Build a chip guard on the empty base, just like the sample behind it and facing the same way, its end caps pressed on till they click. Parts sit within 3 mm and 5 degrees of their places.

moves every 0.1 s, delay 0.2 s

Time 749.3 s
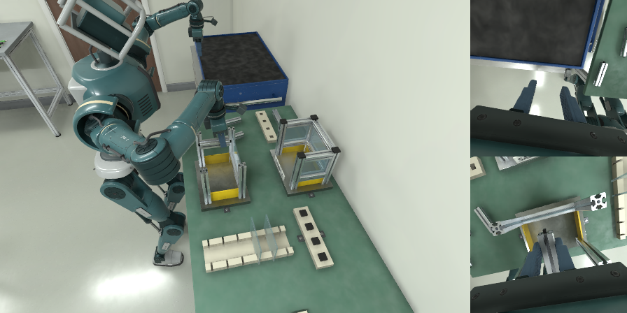C546 R491661420514599503519500402025e458607350 L454655582500600500510500400043e385627593

R513500462499499500500
R509500473
R504499486
hold
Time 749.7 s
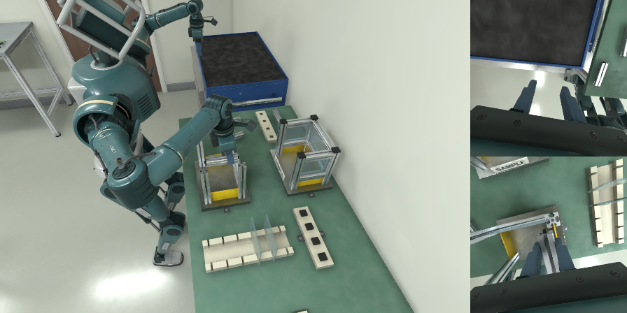C546 R498661401514599503521500402025e448613339 L454655582500600500510500400043e385627593

hold
R500500501
hold
hold
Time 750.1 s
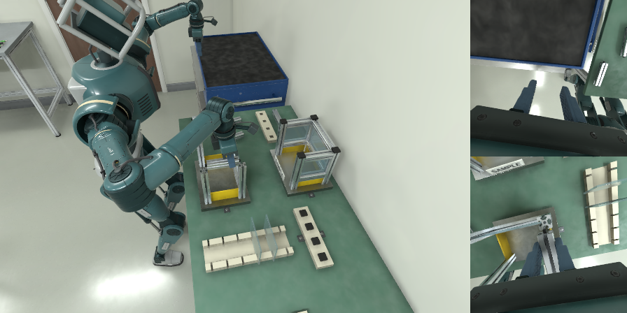C546 R498661399514599503520500402025e446614337 L454655582500600500510500400043e385627593

R500501500
R501503500
R501505500
R500505500
R500505500
R500505500
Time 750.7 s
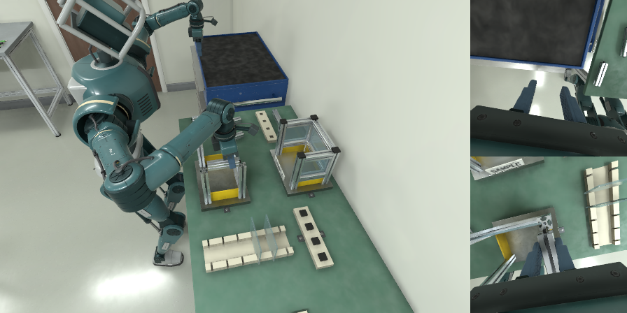C546 R499663399514599503520500402025e446615337 L454655582500600500510500400043e385627593

R500505500
R500505500
R499505500
R499505500
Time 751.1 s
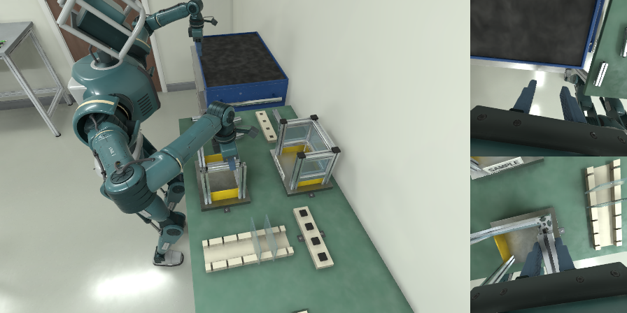C546 R499665399514599503520500402025e446615337 L454655582500600500510500400043e385627593

R500505500
R500505500
R500503500
R500501500
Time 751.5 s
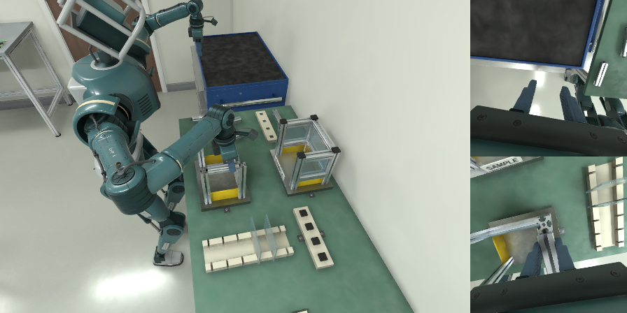C546 R498667399514599503520500402025e446616337 L454655582500600500510500400043e385627593

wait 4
R500499500
hold
hold
hold
R500509500
R500519500
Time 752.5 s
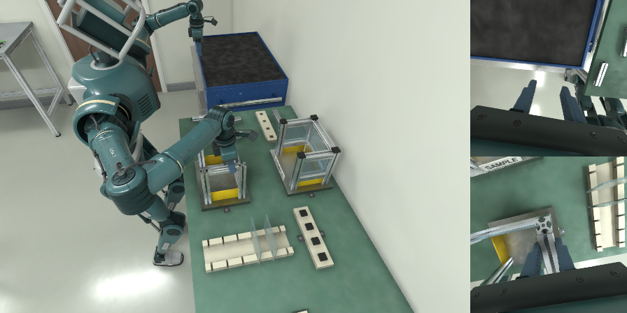C546 R498668399514599503520500402025e446616337 L454655582500600500510500400043e385627593

R500525500
R500526500e501505500
R499527500e501504500
R500527500500499499500
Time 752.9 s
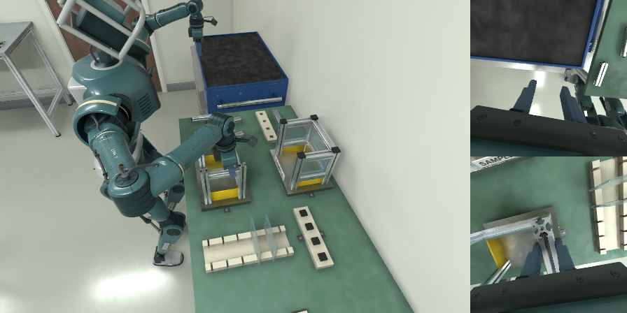C546 R499675399514599503520500402025e447619337 L454655582500600500510500400043e385627593

R500528500
R500527500500500500500
R500524500
R499521500
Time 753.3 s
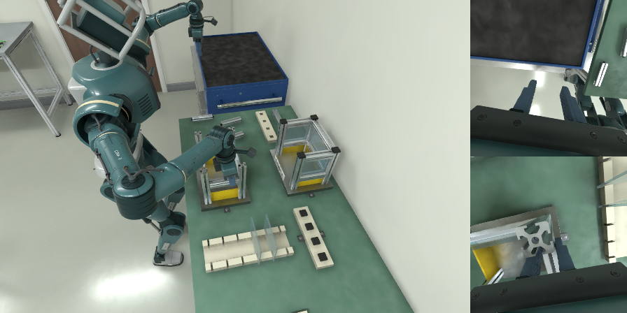C546 R499688399515599503521500402025e448622337 L454655582500600500510500400043e385627593

R500516500
R500511500
R500506500
hold
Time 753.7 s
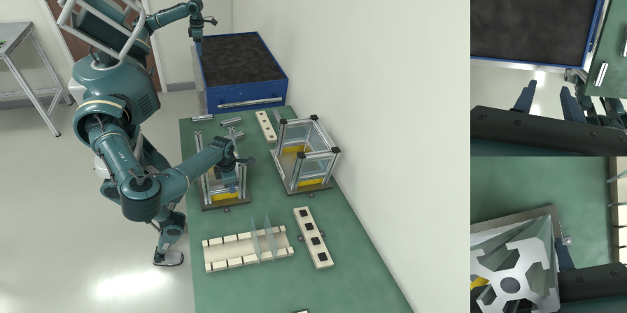C546 R499697399514599503521500402025e449625338 L454655582500600500510500400043e385627593

hold
hold
R500500500
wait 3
R500500500500500500518
hold
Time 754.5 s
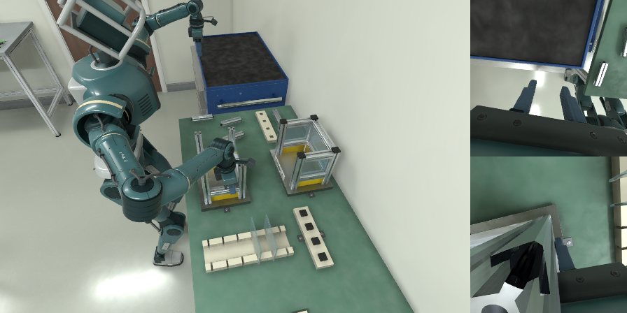C546 R499698399515599503521500402025e449625338 L454655582500600500510500400043e385627593

hold
hold
R500495500
R500483500
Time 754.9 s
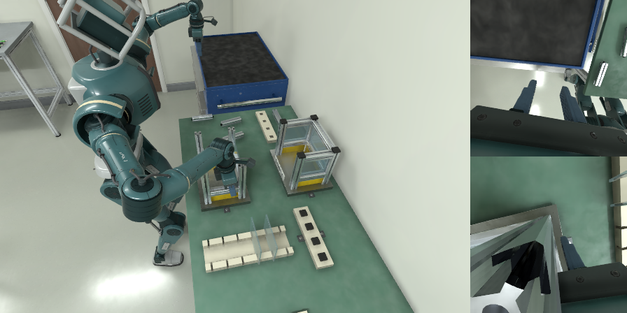C546 R499698399515599503521500402043e449625338 L454655582500600500510500400043e385627593

R500469500
R501456500
R501448500
R500446500e497483501
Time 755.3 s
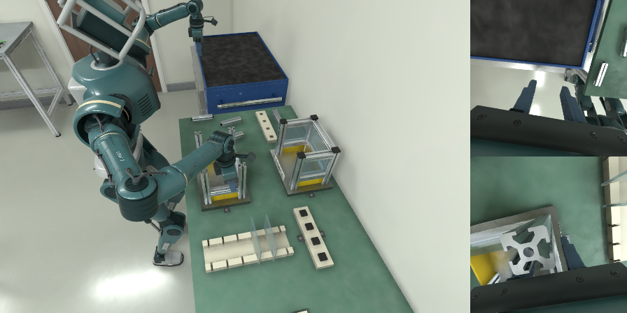C546 R499688399515599503521500402043e448623337 L454655582500600500510500400043e385627593

R501451507500499501506e503481505
R502463523500498501500e515481514
R504478538500497500504e525482523
R504490548500497500500
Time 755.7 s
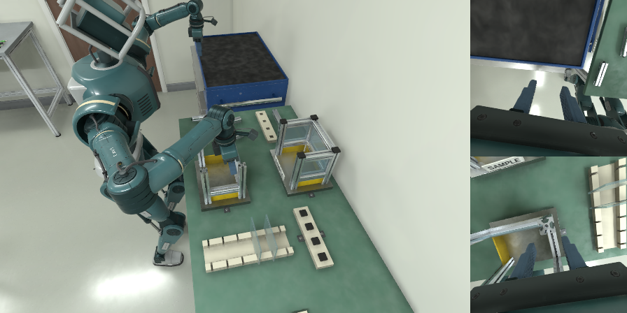C546 R499666401514599503522500402049e447616337 L454655582500600500510500400043e385627593

R504497553500496500500
R504500554500496500500
R504500554500496500500
R504500555500495500500e527490545
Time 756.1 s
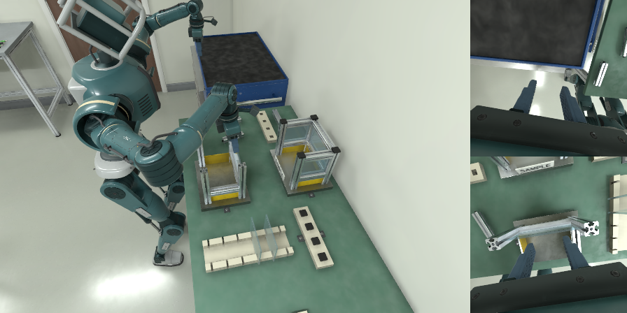C546 R500662423514599503527499404050e460609350 L454655582500600500510500400043e385627593

R504500554501495500500
R504500554501496499500
R504504553501496499500
R504511550501496500500
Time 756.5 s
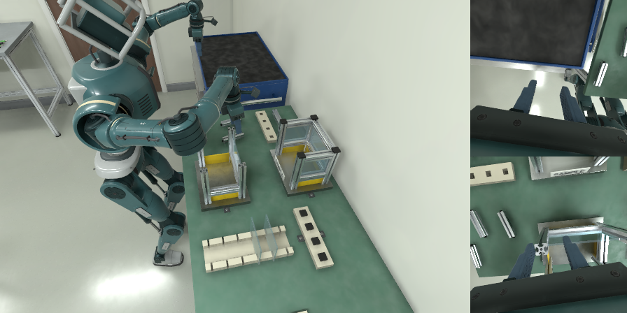C546 R502662447513599504534500406050e472606370 L454655582500600500510500400043e385627593

R503522545500496500500
R502535537500497499500
R502543531501498499500
R502546529501498500500
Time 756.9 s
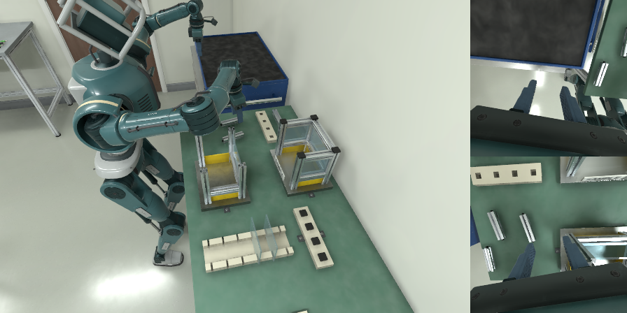C546 R503669468513599505539499408050e479608390 L454655582500600500510500400043e385627593

R503546529500497500500
R502546529500497499500e502524531
R502542526501498499500e500522529
R502534521501498499500
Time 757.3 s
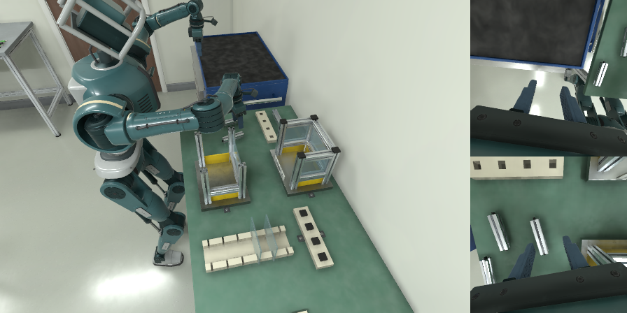C546 R504689482513599505542500409050e482619405 L454655582500600500510500400043e385627593

R502523514
R501510506
hold
R500500499500500500500
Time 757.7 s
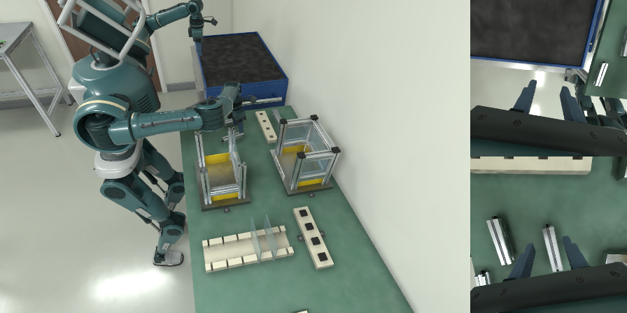C546 R504702490513599506544500410050e481627416 L454655582500600500510500400043e385627593

hold
R500504500
R501512499
R501518498
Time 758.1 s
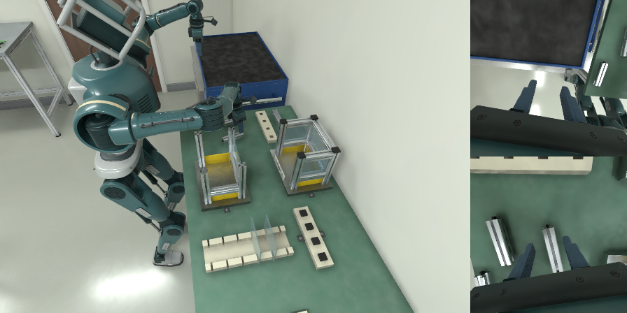C546 R505702490513599506544500410050e481628416 L454655582500600500510500400043e385627593

R501521498
R500519499
R499517500
R500513500
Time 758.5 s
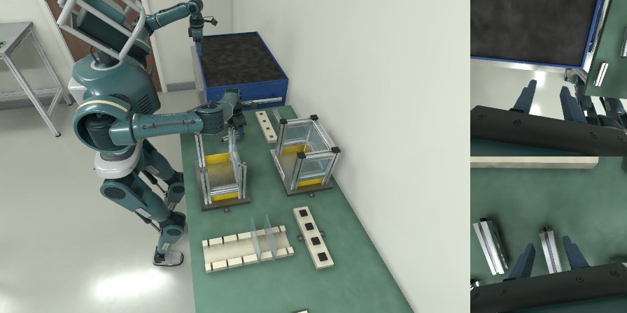C546 R505710489513599506544500410050e481631416 L454655582500600500510500400043e385627593

hold
hold
R500500500500500500460
R500500500500500500460
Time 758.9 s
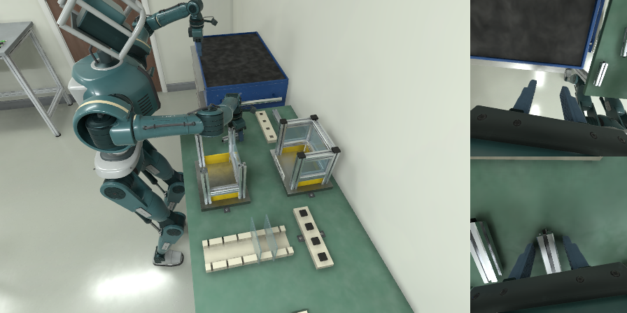C546 R505714489513599506544500410050e481635417 L454655582500600500510500400043e385627593

R500500500500500500460
R500500500500500500462
hold
hold
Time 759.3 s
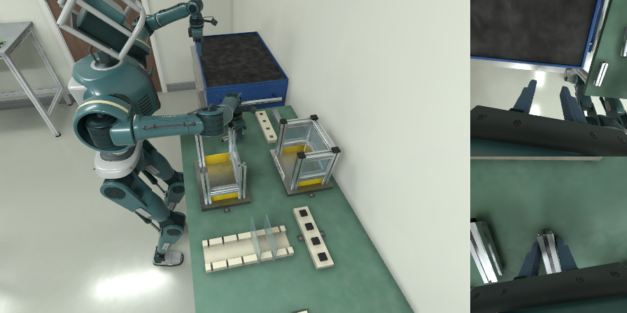C546 R505714489513599506544500410025e481635417 L454655582500600500510500400043e385627593

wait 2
R500488499
R499475497
R496465488500502500500
R492461480500504500500
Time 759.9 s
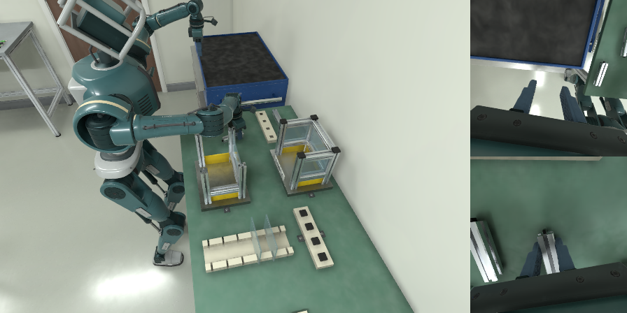C546 R505712489513599506544500410025e481634417 L454655582500600500510500400043e385627593

R491458475500504500500
R490459474500504501500
R490459474500505501500
R490459473499505501500
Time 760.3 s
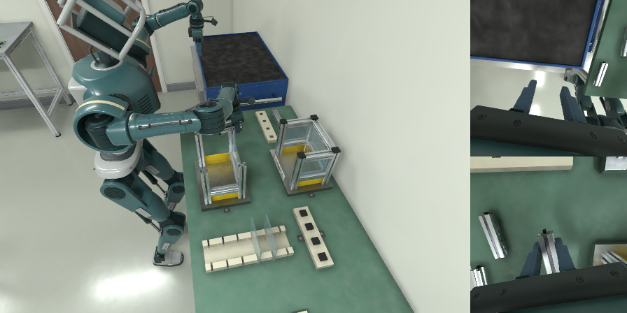C546 R502696482514599506541500409025e482623407 L454655582500600500510500400043e385627593

R490459473499504501500
R490459473500504501500
R490459473500505500500e489476473
R490462472499505500500e487476473
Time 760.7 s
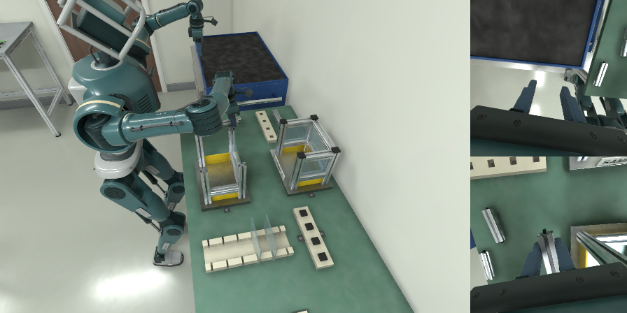C546 R498678470514599505534500406025e480612393 L454655582500600500510500400043e385627593

R487474466499506501500
R485487461500506501500
R487496465500505501500
R490499475500504501500
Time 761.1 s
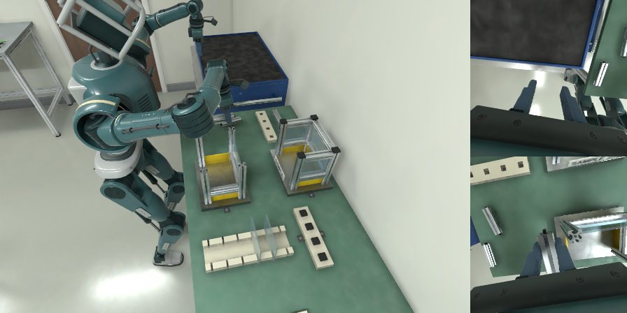C546 R493662457515599504527500404025e475603380 L454655582500600500510500400043e385627593

R495500488499503500500
R499500497499501500500
hold
hold
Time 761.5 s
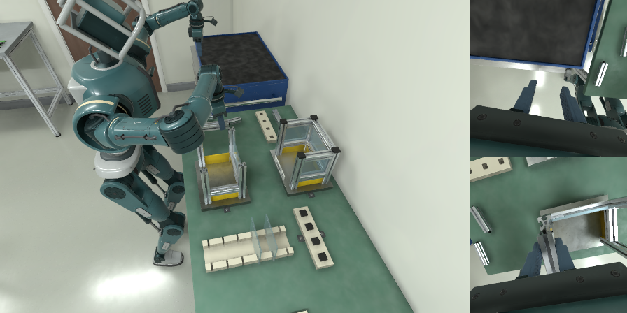C546 R488661445515599503521500402025e470603369 L454655582500600500510500400043e385627593

hold
R500502500
R500504499
R500505499
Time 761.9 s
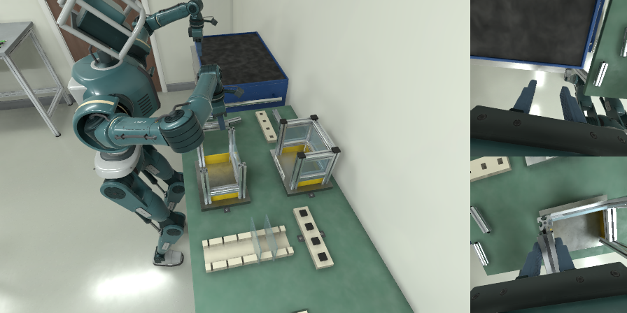C546 R488662445515599503521500402025e471603370 L454655582500600500510500400043e385627593

R500505499
R500505500
R500505500
R500505500
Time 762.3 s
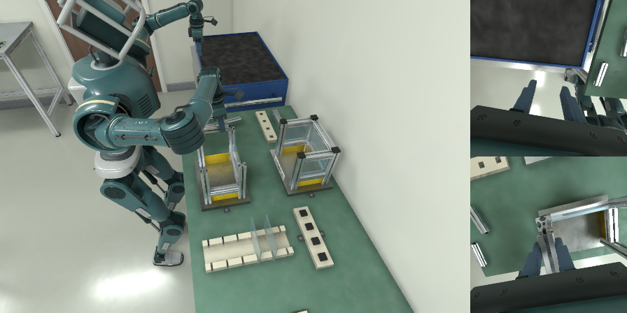C546 R488664445514599503521500402025e471604369 L454655582500600500510500400043e385627593

R500504500
R500504500
R500505500
R500505500
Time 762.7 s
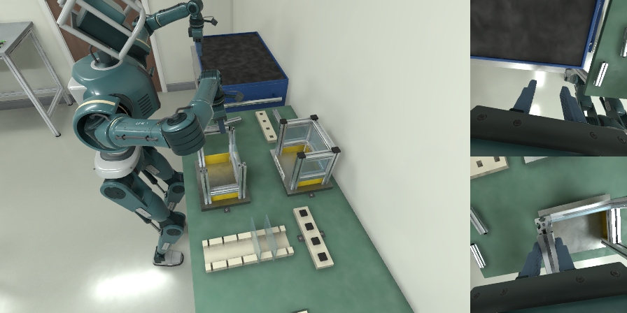C546 R489666445515599503521500402025e471605369 L454655582500600500510500400043e385627593

R499505500
hold
hold
hold
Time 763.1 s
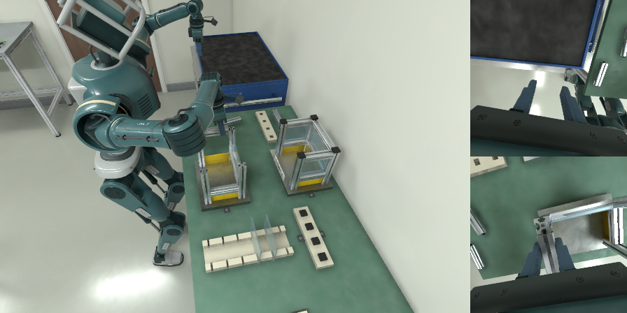C546 R488668445514599503521500402025e472606369 L454655582500600500510500400043e385627593

R500509500
R500519500
R500525500
R500527500e504510503
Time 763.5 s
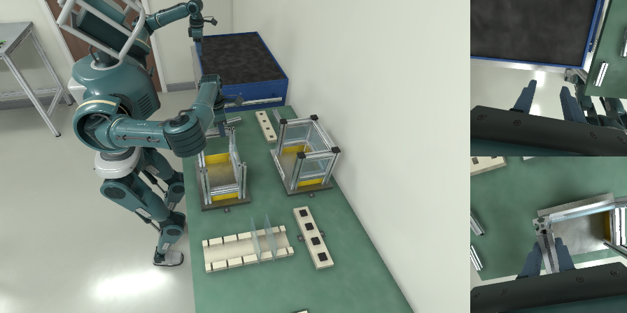C546 R488671445514599503521500402025e472607369 L454655582500600500510500400043e385627593

R500527500e504510503
R500527500e504511502
R500528500
R500527500
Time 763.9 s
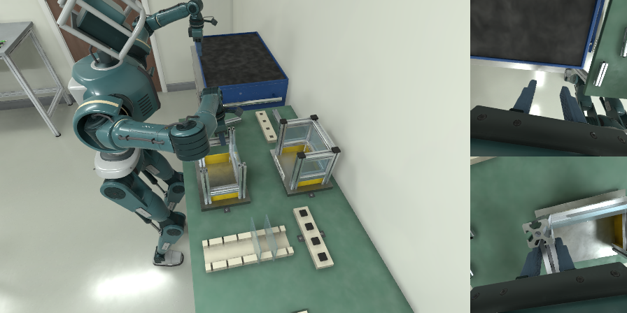C546 R489683445514599503521500402025e474612371 L454655582500600500510500400043e385627593

R500524500
R499522500
R499517500
R500511500
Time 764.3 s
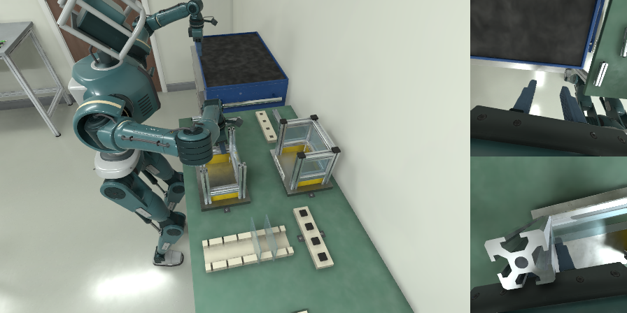C546 R489695445514599503521500402025e476618372 L454655582500600500510500400043e385627593

R500505500
hold
hold
R500500500500500500518
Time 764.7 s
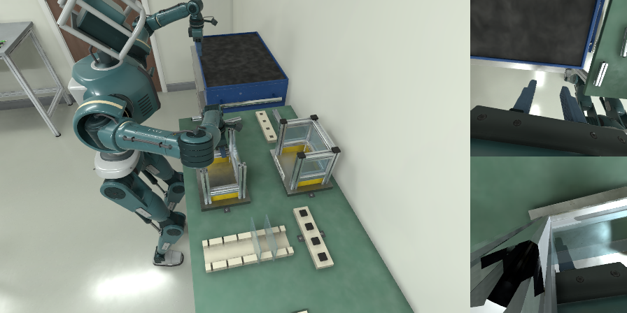C546 R489699445515599503521500402025e477621373 L454655582500600500510500400043e385627593

hold
hold
hold
R500498500
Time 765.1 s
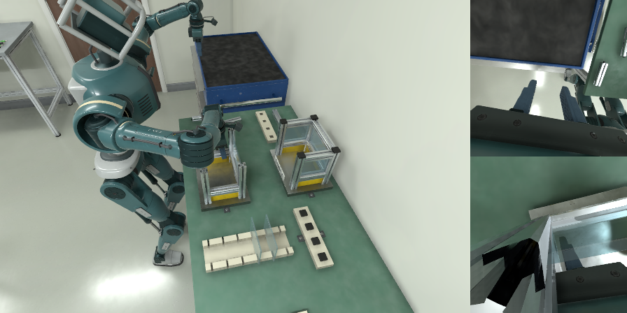C546 R489699445515599503521500402042e477621373 L454655582500600500510500400043e385627593

R500486500
R500472498500499500497
R500463491500496501507
R501460482500492501504e485480479
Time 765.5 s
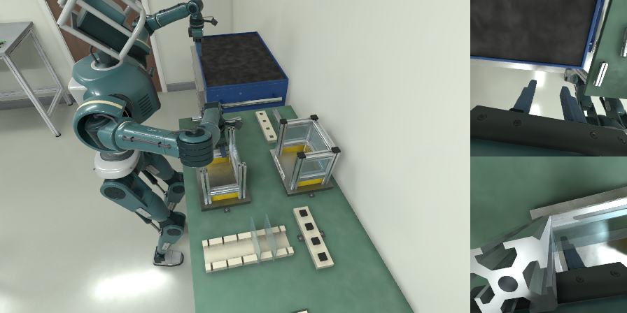C546 R489695445515599503521500402043e476619372 L454655582500600500510500400043e385627593

R501466472499487501500e480484470
R501474464499483502504e475492463
R501479461499482502500
R502479461499482502500
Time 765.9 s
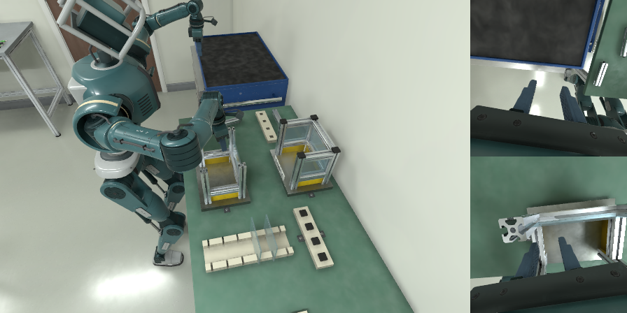C546 R489679436513599504536500407032e470612362 L454655582500600500510500400043e385627593

R504479461499481502500
R505479462499481501500
R506479462499481501500
R508480462498481502500
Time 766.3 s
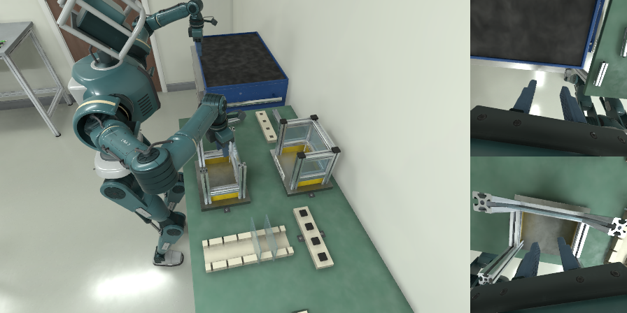C546 R490669418509599507561500420032e458612347 L454655582500600500510500400043e385627593

R509487463498482502500
R509496464498482501500
R511504463498481500500e484505489
R513510463498481501500e487505491
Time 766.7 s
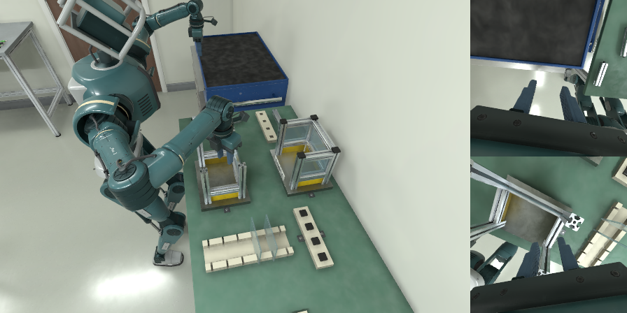C546 R494663402505600507580500440032e448614338 L454655582500600500510500400043e385627593

R515514464498481501500
R515518465498481500500
R516519465498482500500
R517519465498482500500
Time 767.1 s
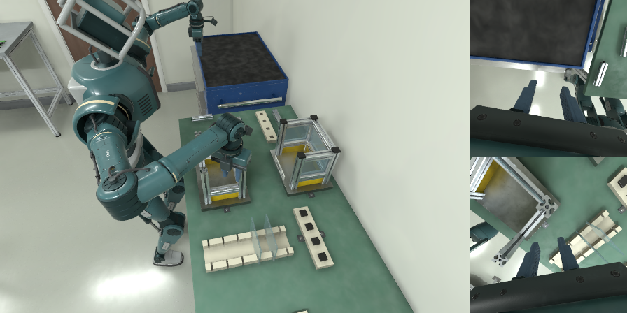C546 R500667386502600505594500466032e442618334 L454655582500600500510500400043e385627593

R519520466498481500500
R520519467498481500500
R521519467498481500500
R521518468498482499500
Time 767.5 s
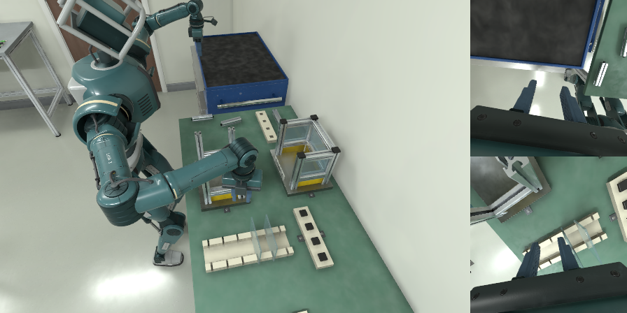C546 R508676370501600503600500494032e441621333 L454655582500600500510500400043e385627593

R518515473498485499500
R513511481499489499500
R507505490
hold
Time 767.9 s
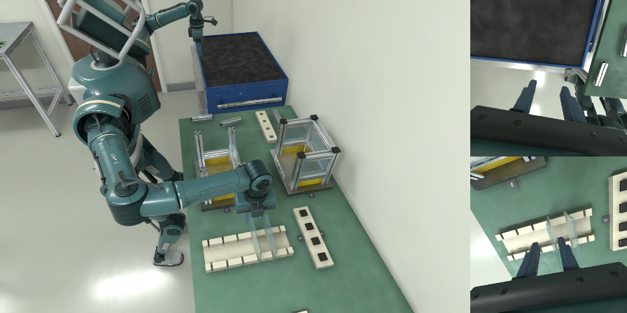C546 R516683358501600500598499518032e444623335 L454655582500600500510500400043e385627593

R500500500499500500500
R500500501
R500500501500500500500
R500501500
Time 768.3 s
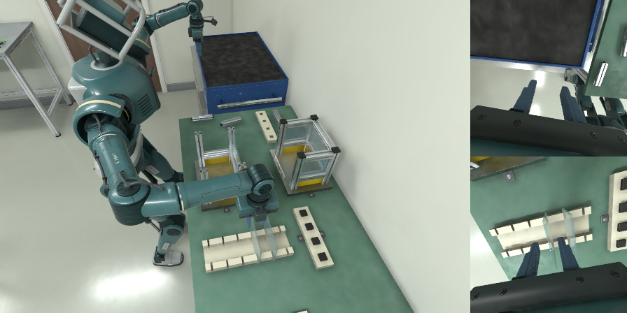C546 R517684356501600500598499521032e445624335 L454655582500600500510500400043e385627593

R500508500
R499517500
R499521500
R499521500e502503501
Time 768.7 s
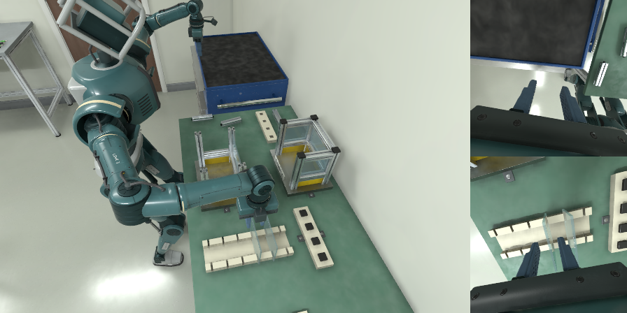C546 R517686356501600500598499521032e445624335 L454655582500600500510500400043e385627593

R500519500e501501501
R500516500
R500510500
R500503500
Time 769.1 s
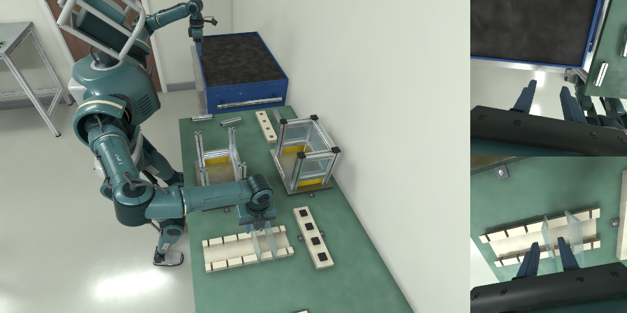C546 R517695356501600500598499521032e446626335 L454655582500600500510500400043e385627593

hold
R500499500500500500468
hold
R500500500
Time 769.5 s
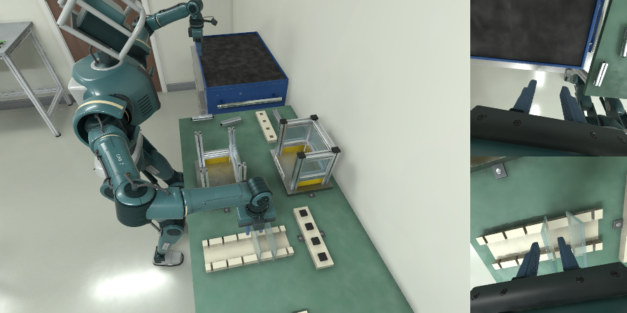C546 R517697356501600500598499521032e446627336 L454655582500600500510500400043e385627593

hold
hold
hold
hold
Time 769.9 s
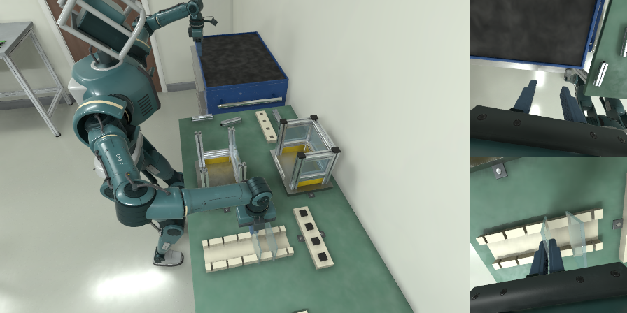C546 R517697356501600500598499521005e446627336 L454655582500600500510500400043e385627593

hold
R500487500
R500473501500501500500
R498465506500505500500
R495466510500511500500
R494470514500515500500
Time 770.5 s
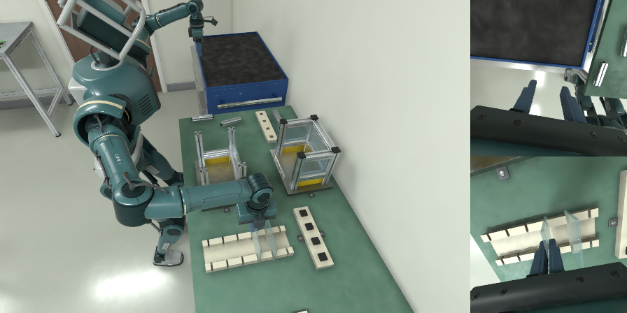C546 R517691356501600500598499520005e445625335 L454655582500600500510500400043e385627593

R493475516500517500500
R492477517500518500500
R492477518500518500500
R492477518500518501500
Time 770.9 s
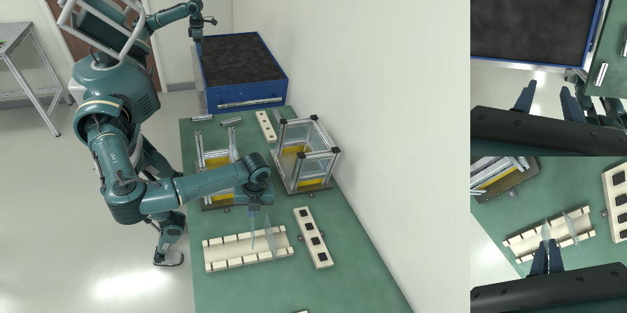C546 R514678362501600500600499499005e444622335 L454655582500600500510500400043e385627593

R492477517500518501500e501490502
R492477517500518500500e501490502
R492477517500519500500e501491502
R493478517501519500500e502491503
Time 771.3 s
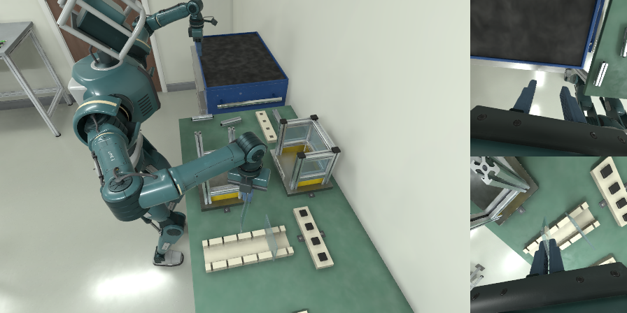C546 R510668370501600500596499472005e444619335 L454655582500600500510500400043e385627593

R493477517500518500500
R492477518500518500500
R492478517500518500500
R492479517500518501500
